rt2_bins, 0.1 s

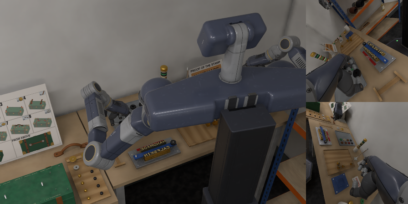R 400 -297 1106, 0 0 -100, 62 78 0, 20, tips 17 22 106, 17 71 107, 6 44 75, -10 40 66, -22 39 60. L 408 294 944, 1 0 -100, -5 100 0, 12, tips 17 -28 106, 17 -66 107, 6 -45 63, -10 -42 56, -22 -42 51. Base. Camera -804 438 2147, 73 -17 -66, -23 -97 0

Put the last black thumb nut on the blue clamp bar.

0 128 128 128 128 128 128 201 128 128 128 128 128 128 128 128 128 128 128 128 128 128 128 116 121 125 128 128 94 255 128 128 128 128 128 128 128 128 128 128 128 128 128 128 128 128 128 128
